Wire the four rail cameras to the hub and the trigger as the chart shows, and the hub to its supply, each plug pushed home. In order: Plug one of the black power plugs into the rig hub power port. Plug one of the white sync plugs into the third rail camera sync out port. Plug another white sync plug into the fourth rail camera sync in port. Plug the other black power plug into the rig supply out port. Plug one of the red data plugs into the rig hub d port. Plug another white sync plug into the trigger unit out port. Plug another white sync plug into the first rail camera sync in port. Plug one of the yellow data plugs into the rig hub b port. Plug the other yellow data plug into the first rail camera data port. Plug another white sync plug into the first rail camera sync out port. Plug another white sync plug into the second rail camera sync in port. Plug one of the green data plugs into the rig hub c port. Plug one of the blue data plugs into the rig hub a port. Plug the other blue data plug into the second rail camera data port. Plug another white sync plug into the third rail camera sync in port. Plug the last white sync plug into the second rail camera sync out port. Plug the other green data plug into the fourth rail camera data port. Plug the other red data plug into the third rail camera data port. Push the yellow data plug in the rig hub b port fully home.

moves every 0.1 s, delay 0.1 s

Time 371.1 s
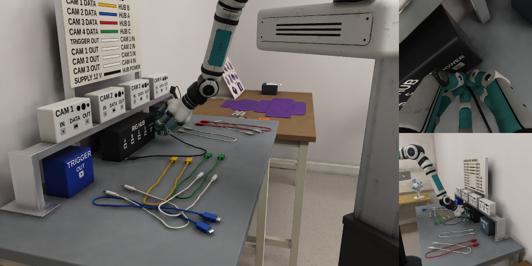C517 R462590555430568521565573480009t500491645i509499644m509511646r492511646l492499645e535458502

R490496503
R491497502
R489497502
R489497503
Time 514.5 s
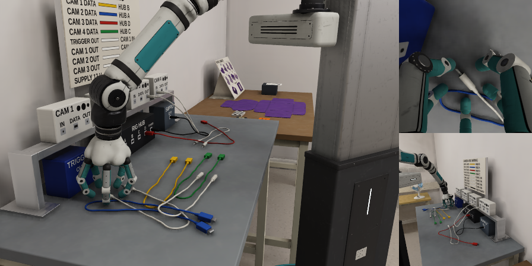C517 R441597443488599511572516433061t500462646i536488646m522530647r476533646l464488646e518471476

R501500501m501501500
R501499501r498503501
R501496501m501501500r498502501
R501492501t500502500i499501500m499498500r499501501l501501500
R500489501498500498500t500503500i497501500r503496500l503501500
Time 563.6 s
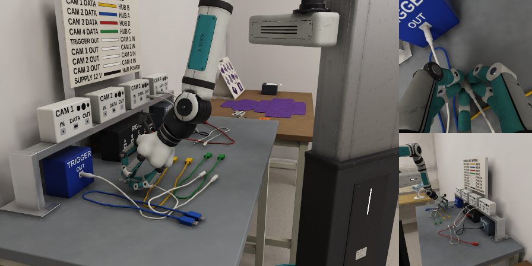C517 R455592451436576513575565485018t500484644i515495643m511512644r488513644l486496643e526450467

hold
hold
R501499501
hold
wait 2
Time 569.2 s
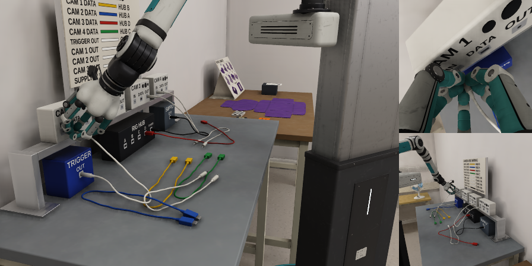C517 R423560447433573514569568475013t500487642i510496641m511510643r489510643l490497641e524438475

R496499503501501502500
R497499503
R498499503500500501500
Rm494496496r505497497l502500499
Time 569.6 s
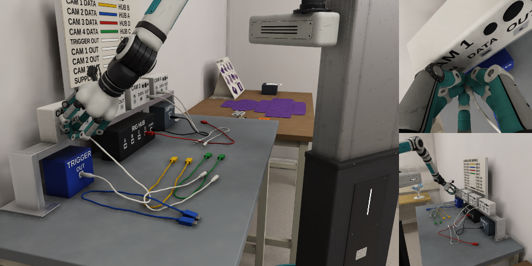C517 R422560447432572515568569475012t500487642i510496641m511510643r489510643l490497640e523440475

R499499502t500501500i499500500m498499499r502499499l501500500
R501498502501500501500t500499500i501500500m500501500r500501500l499500500
R503498501502500501500
R506499500503500501500t500499500i501500500m500501500r500501500
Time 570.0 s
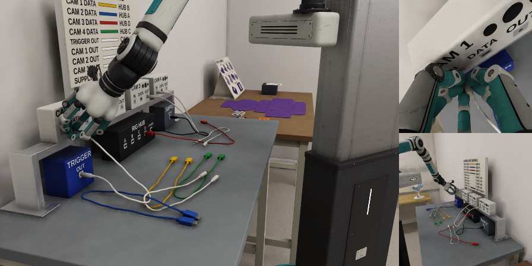C517 R422560448431571515567570476015t500486642i511496641m512511644r488512643l489497641e523439475

R509500498503500502500t500499500i501499500m500501500r500501500l499499500
R511500497504500502500t500497500i502499500m501502500r499502500l497499500
R509500497504500502500
R507500498503500501500t500495502i506498503m502505501r499504501l494498503
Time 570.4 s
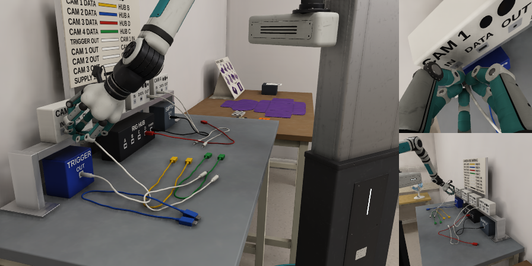C517 R425560446430568519565573480018t500484642i512495641m512512644r488513643l488496641e525439473

Rt500494503i508498504m502506502r499505502l492497504
Rt500494503i509498504m502506502r499505502l492497504
Rt500495502i507498503r498504502l494498503
Rm501503501l496499502
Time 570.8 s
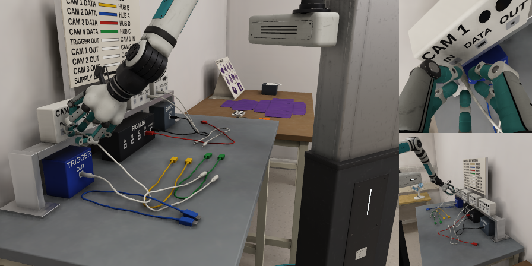C517 R426560446429568520565574481029t500478645i520493645m514518645r486518645l480493645e525440471

Rt500500501i501500502m500501501r500501501
R500498501t500504501i497501501m498498501r502498501l503501501
R500496501t500505501i495502501m497496501r503496501l505502501
R499496501t500505500i495502500m495493500r505493500l508503500
R499498502t500506500i494502500m496495500r504495500l505502500
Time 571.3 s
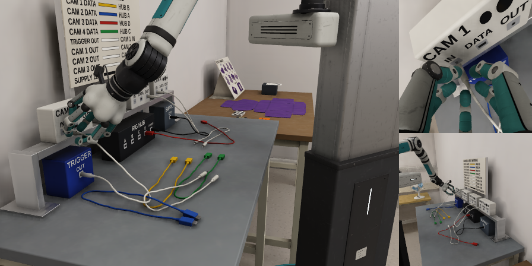C517 R426560446429568520565574481028t500479647i521493647m513518647r487518647l479493647e526440471

R498499502t500506500i494502500m496495500r504495500l505502500
R498499502t500505500i494502500m496495500r504495500l505501500
R499499502t500505500i494502500l505502500
R499499502t500504498i494502497m496495497r503495497l505501497
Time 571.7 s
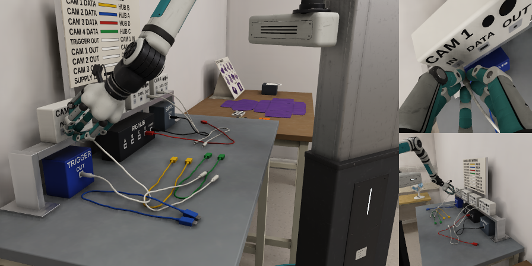C517 R425559446429568520565574481014t500486647i514495647m509512648r491512647l486496647e525440472

R498498502t500507495i489503493m493490492r507490492l510503493
R496497503t500509493i487504490m490487489r510487489l513504491
R494497503t500509494
R493497503t500510494i487504491m491487490r510487490l513504491
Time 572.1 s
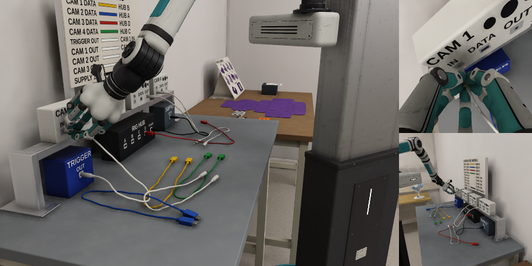C517 R425559446429568520565573481009t500488645i510497645m507510646r492510646l490497645e525440472

R491497504m490486490r511487490
R490497504
R489498505l513502492
R488498506i486503491m489485489r510485489l513502492
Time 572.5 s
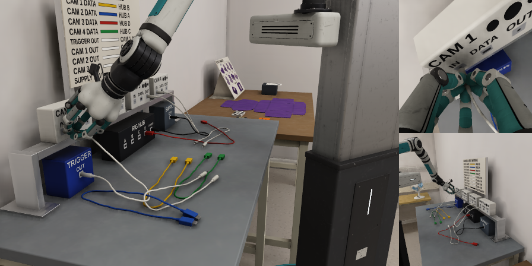C517 R424559446430568520566573481009t500490644i510498645m508511646r492511646l490498644e525441472

R488498505
R490497504
hold
R492498503
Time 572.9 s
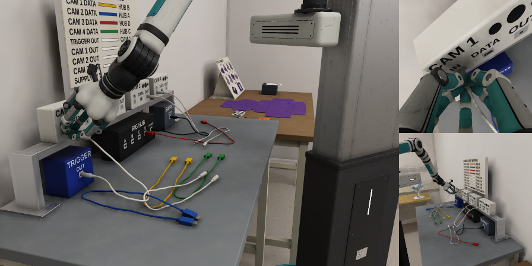C517 R422559447430568520566573481009t500491644i510499644m508512646r492511646l491499644e524442473

R496498502
R500498501t500506497i489502494m492488492r508488492l510501494
R501498501t500502499i496501498m497496498r503496498l503501498
R502498501t500500499i500501500m500501500r500501500l500501500
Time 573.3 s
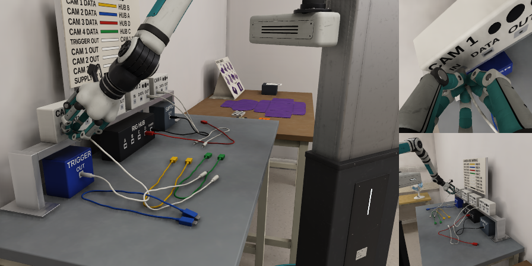C517 R423559447430568520565573481009t500490644i510499644m508512646r492511646l490499644e524441473

R503498501t500500499i500500499m500501500l500500499
R505499501t500501499i499501499l501500499
R505499500i499500499l501500499
R504499500t500499500i501500500m501501500r499501500l499500500
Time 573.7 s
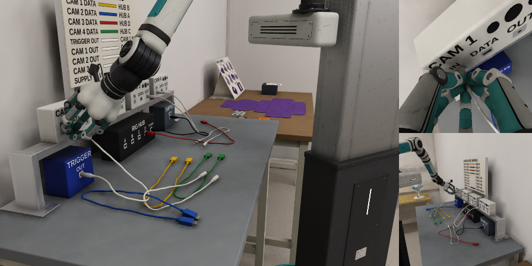C517 R423559447429568520565574481012t500489644i511499645m509513647r491513647l489499644e525440472

Rt500494501i506498500m503504500r497504500l495498501
Rt500489502i511495501m506508500r495507500l490496502
Rt500488502i512495502m506507500r494507500l489495502
Rt500491501i508496502l491495502
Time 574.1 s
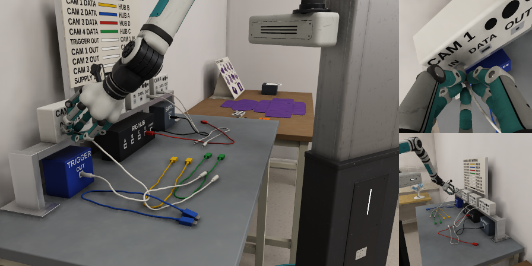C517 R424559446429568520565574481021t500484645i516497645m511517647r489516646l485497645e525440472

Ri504497501
R501497501t500497500
R504487500i501499500l498499500
R509475499500500499500
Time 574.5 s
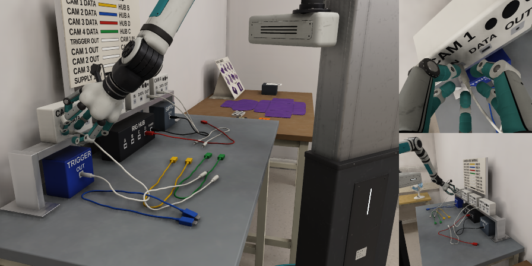C517 R424559446429568520565574481035t500475646i524492646m515521647r485521647l477492647e525440472

R519468498499501496500
R528468500498504493500
R536475518497517492500
R540484540496532492500
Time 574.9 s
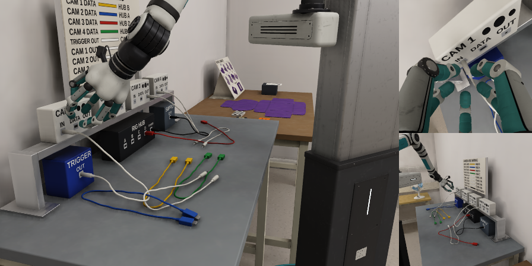C517 R432547445433572521568570478036t500474646i524492646m515521647r485521647l475492646e530427473

R542491555496542494500
R542495563497546495500
R543501565498546497500
R543507564500545498500
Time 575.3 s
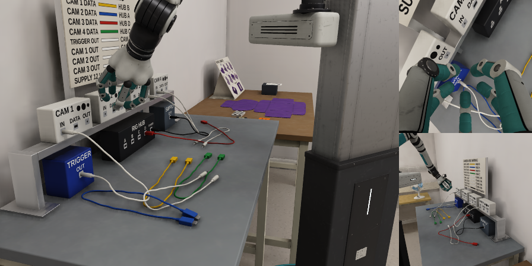C517 R449543466458578546551562440036t500474646i524492646m515521647r485521647l475492646e533419477

R543513561502541499500
R542518556503537500500t500498500i503499500m501502500r499502500l498499500
R537528549504533500500t500497500m502502500r498503500l497499500
R529538541504528499500t500498500r499502500l498500500
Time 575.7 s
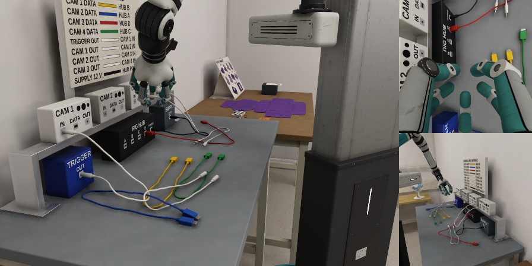C517 R468548492492578562509562422037t500473646i525492646m515522647r484521647l475492646e529418484

R519548528502519499500t500496500i504499500m503503500r497504500l496499500
R511553517501512500500t500498500i502499500m501502500r499502500l498499500
R507551510501506500500t500495500i505498500m503504500r497504500l495498500
R504544507500503500500t500498500i502499500m501502500r499502500l498499500
